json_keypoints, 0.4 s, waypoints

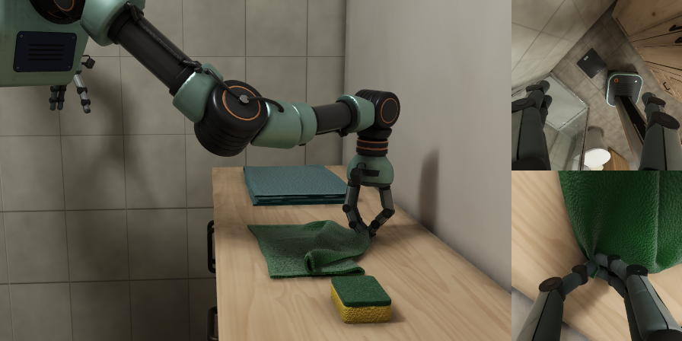R 486 -528 19, -1 4 -100, -21 98 4, 0, tips 0 -10 145, 12 5 147, -12 5 147. L 410 362 215, 0 0 -100, 0 -100 0, 126, tips 0 75 145, 12 -74 147, -12 -74 147. Camera -521 -1102 348, 75 64 -19, 65 -76 0
{"right": {"points": [487.0, -532.6, 138.5, 488.4, -537.4, 18.1, 484.3, -517.9, 19.0], "thumb": [0.0, -9.8, 145.1], "index": [11.5, 4.9, 146.7], "middle": [-11.5, 5.5, 146.8]}, "left": {"points": [410.6, 362.2, 335.2, 410.4, 289.1, 215.2, 410.5, 435.2, 215.2], "thumb": [0.0, 75.2, 145.4], "index": [11.5, -74.1, 146.5], "middle": [-11.5, -74.1, 146.5]}}

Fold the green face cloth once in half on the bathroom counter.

{"right": {"points": [486.2, -532.4, 152.0, 487.2, -537.1, 31.7, 483.0, -517.4, 32.6], "thumb": [0.0, 19.1, 127.6], "index": [11.5, -17.8, 134.0], "middle": [-11.5, -17.7, 133.2]}, "left": {"points": [411.5, 360.7, 335.4, 411.4, 287.7, 215.4, 411.5, 433.8, 215.4]}}
